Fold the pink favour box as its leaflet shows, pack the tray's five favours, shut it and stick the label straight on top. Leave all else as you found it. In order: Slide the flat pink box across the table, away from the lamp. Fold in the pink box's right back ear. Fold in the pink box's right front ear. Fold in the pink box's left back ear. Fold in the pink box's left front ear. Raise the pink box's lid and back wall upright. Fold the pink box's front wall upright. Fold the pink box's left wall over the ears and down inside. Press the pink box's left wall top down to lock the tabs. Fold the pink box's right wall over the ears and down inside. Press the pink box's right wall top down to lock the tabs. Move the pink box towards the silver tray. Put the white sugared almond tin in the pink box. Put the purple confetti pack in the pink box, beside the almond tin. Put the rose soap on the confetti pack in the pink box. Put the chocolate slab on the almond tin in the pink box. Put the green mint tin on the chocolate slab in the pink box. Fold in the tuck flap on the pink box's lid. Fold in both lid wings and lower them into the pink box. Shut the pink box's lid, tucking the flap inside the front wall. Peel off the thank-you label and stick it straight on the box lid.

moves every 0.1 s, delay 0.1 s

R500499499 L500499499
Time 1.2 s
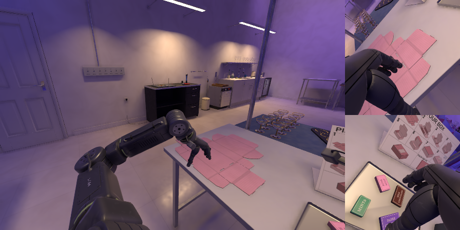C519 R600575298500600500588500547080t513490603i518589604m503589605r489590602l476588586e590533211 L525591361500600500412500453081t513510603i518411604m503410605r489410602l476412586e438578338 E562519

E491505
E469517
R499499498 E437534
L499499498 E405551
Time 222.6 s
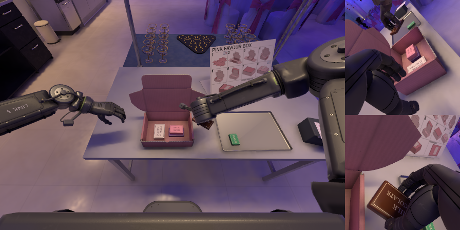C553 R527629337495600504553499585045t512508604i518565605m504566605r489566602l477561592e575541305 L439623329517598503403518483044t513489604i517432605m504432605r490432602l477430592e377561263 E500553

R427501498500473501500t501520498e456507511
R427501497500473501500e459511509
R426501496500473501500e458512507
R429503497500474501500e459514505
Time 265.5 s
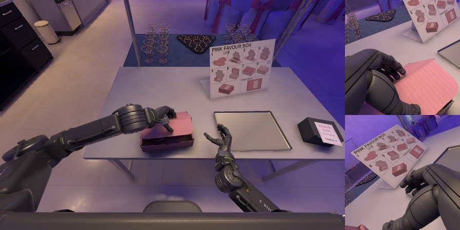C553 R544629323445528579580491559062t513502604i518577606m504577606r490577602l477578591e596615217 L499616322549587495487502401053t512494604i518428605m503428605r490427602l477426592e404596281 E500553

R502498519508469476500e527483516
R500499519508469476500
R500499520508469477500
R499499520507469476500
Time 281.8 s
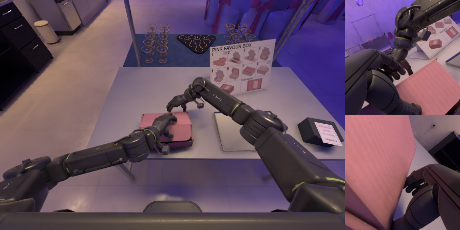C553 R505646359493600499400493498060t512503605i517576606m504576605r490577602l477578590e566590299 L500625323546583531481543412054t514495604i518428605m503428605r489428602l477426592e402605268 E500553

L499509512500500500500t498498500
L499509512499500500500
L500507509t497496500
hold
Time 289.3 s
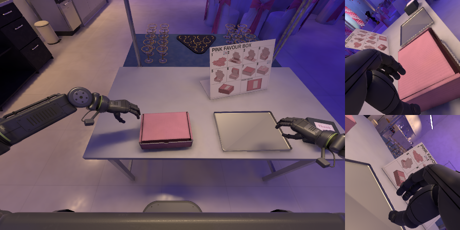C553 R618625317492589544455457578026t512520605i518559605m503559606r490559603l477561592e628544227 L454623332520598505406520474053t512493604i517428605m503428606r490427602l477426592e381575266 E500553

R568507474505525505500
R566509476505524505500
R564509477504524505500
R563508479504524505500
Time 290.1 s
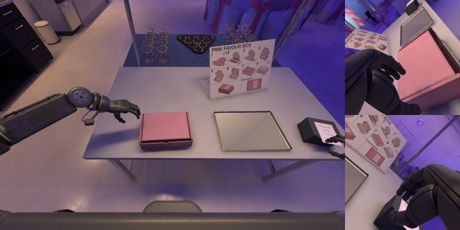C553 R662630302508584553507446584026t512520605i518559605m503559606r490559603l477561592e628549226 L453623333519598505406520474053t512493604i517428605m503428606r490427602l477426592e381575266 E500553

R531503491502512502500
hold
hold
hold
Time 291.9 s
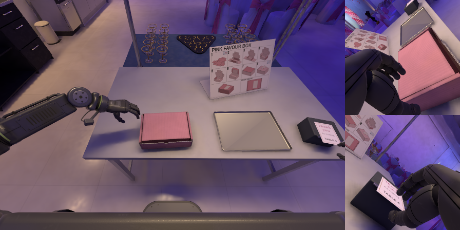C553 R674638304515578561519438576026t512520605i518559605m503559606r490559603l477561592e628560236 L453623332519598505406520474053t512493604i517428605m503428606r490427602l477426592e380575266 E500553

R502506515
R502502515
R503500515
R503499515
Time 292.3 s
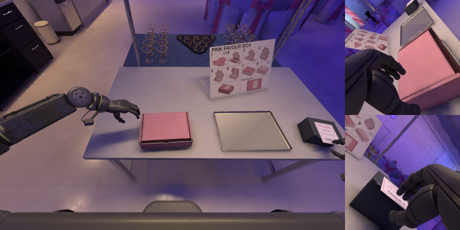C553 R675640309516576563518436574026t512520605i518559605m503559606r490559603l477561592e628565240 L453623332519598505406520474053t512493604i517428605m503428606r490427602l477426592e381575266 E500553

R503499515
R502499514
R502499510
hold
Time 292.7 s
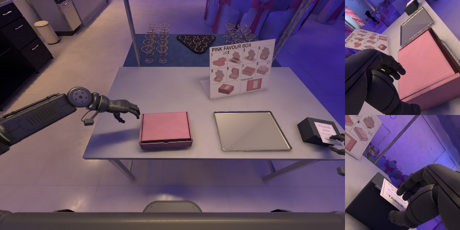C553 R676640314516576563518436574026t512520605i518559605m503559606r490559603l477561592e627567243 L453623332519598505406520474053t512493604i517428605m503428606r490427602l477426592e381575266 E500553

hold
hold
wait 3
R498499499
hold
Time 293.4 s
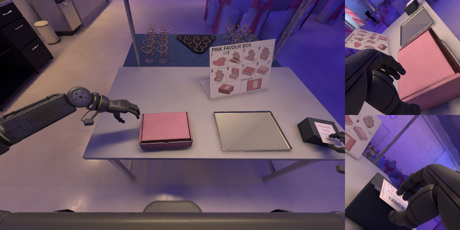C553 R677641315516576563518435574026t512520605i518559605m503559606r490559603l477561592e627567243 L453623332519598505406520474053t512493604i517428605m503428606r490427602l477426592e380575266 E500553

R498499499
hold
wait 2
R500500498t500506500i500496500m500494500r500494500l500495500
R502501498500501501500
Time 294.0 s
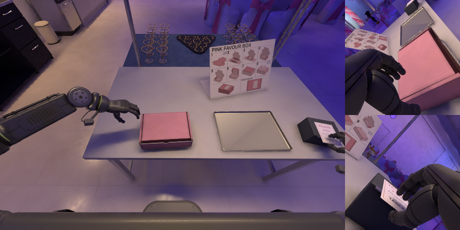C553 R676641315516576563518435574025t512521605i518558605m503558606r490558603l477560592e627567243 L453623332519598505406520474053t512493604i517428605m503428606r490427602l477426592e381575266 E500553

R502502497i500496500m500494500r500494500l500495500
R501501497t500505500i500496500m500494500r500494499l500494500
Rt500505500i500496500m500494500r500494500l500494500
R500499497t500505500i500496500m500494500r500494500l500494500
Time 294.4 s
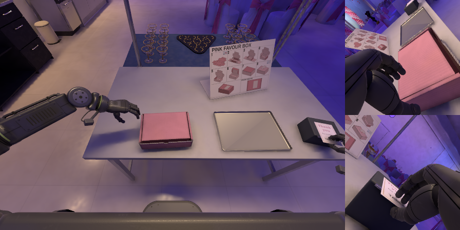C553 R677641314516577562520436574011t512527605i518553605m503550606r490549602l477552592e627568243 L453623332519598505406520474053t512493604i517428605m503428606r490427602l477426592e380575266 E500553

R499496494t500505500i500495500m500499499r500495500l500494500
R498493490t500500499i500495500r500494500l500494500
R496491486i500495500l500495500
R495489484i500495500r500500499
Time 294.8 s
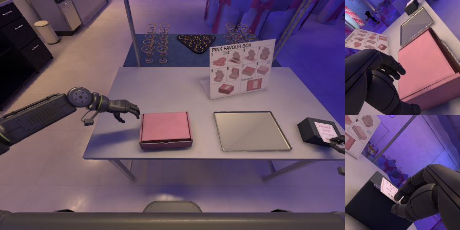C553 R677640312516577562520436574006t513529604i518547605m503549605r490543603l476545592e627565241 L453623332519598505406520474053t512493604i517428605m503428606r490427602l477426592e380575266 E500553

R494486482t500499500i500495500
R494484480t501506499i500497499m500499500r500499499
R493480478t502519493i499492496m500495498r500499499
R492476476t500503500i500499500m500496500r500498500
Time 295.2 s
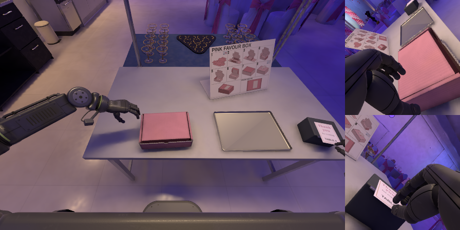C553 R675635306516577562520436574000t513534603i518542604m503548605r490543601l477544592e629559235 L453623332519598505406520474053t512493604i517428605m503428606r490427602l477426592e381575266 E500553

R492468476503499499500t500500502m500496501r500499501
R492459476506499498500t500499502m500497501e498471466
R493451478510500497500t500503501m500496501
R494449480511500497500t501509497i499494498m500497499
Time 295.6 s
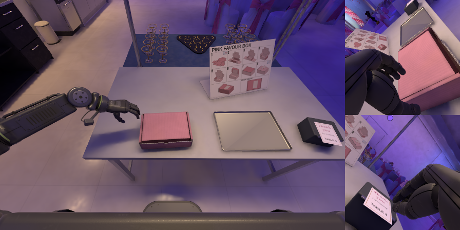C553 R673623298518573566518432571000t512534605i518543606m503543606r490542602l477544592e628549225 L453623332519598505406520474053t512493604i517428605m503428606r490427602l477426592e381575266 E500553

R495461485509500498500t503521491i499488495m500495497
Rt503524488i498486494m501494496
R498491497503499500500t504527485i497484492m501493496
Rt503516493i496491496m501495498
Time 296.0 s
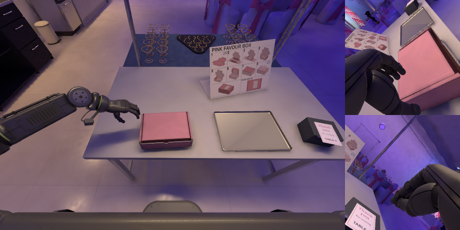C553 R672613295519567571517426565000t512543602i520538604m504542605r490542602l477544592e627544219 L453623333519598505406520474053t512493604i517428605m503428606r490427602l477426592e381575266 E500553

Rt503515492i496492496m500494497
Rt503513493m500494497
Rt505520489i499487494m501492496
Rt507524485i500485492m501490495
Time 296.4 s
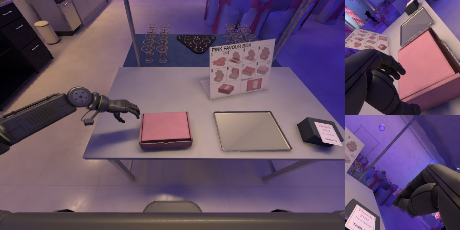C553 R672613295518567572517426565000t509542602i515539604m503543605r490542602l477544592e627544219 L453623333519598505406520474053t512493604i517428605m503428606r490427602l477426592e381575266 E500553

R501509501t507520488i501487493m501492496r500502500l500501500
R503526504t504504497i500500499m500502499r500507500l499507500
R505542509t503483503i501514502m502512501r499515500l500513500
R506551512t502478503i501522502m500511500r500512500
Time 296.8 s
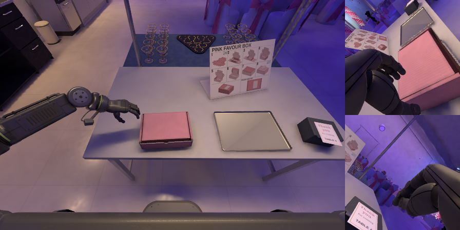C553 R673618296518567572517426565000t510543601i517539604m503545605r490546602l476548592e628546221 L453623333519598505406520474053t512493604i517428605m503428606r490427602l477426592e381575266 E500553

R505551515t502477504i501518502l500507500
R503547516i500512501m500507500r500505500l501506500
R502538518
R503528519
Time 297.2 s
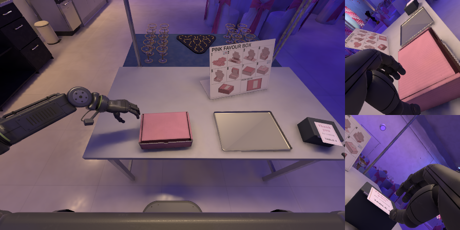C553 R674636302518567572517426565025t512521604i518559606m503557605r489558602l477560592e628563238 L453623332519598505406520474053t512493604i517428605m503428606r490427602l477426592e380575266 E500553

R505518520r500501500
R505511520
R504506519
R504502518
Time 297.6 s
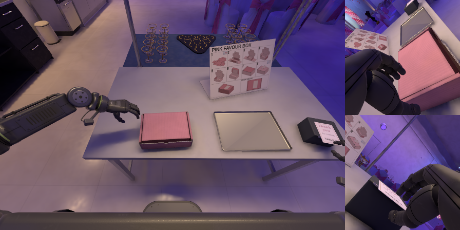C553 R676641309518567572517426565026t512520605i518559606m503558605r489559602l477561592e626571244 L453623332519598505406520474053t512493604i517428605m503428606r490427602l477426592e380575266 E500553

R504500517
R504499517
R503499514
hold
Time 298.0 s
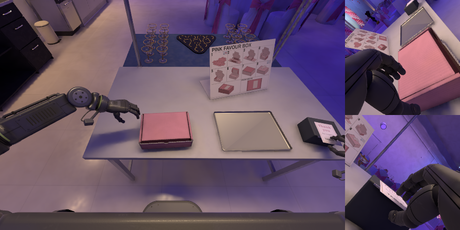C553 R677642314518567572517426565026t512520605i518559606m503558605r489559602l477561592e625573247 L453623332519598505406520474053t512493604i517428605m503428606r490427602l477426592e381575266 E500553

hold
hold
hold
R500497498t500503500i500495500m500497500r500497500l499499500
R500496498t500506500i500493500m500494500r500495500l499496500
